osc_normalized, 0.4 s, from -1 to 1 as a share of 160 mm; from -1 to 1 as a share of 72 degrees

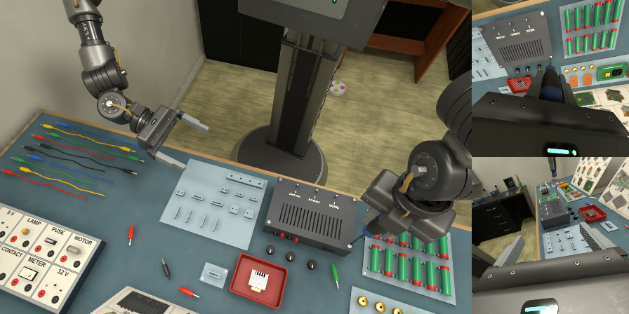R 512 -86 167, -11 96 -25, 99 12 0, 110. L 515 342 227, 0 0 -100, 21 98 0, 29. Base. Camera 777 200 719, -45 -28 -85, -50 86 -2

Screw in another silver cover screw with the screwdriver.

[0.000, 0.000, 0.000, 0.000, 0.000, 0.000, -1.00, 0.002, 0.001, -0.016, 0.000, 0.000, 0.029, 1.00, 0.000, 0.000, 0.000]
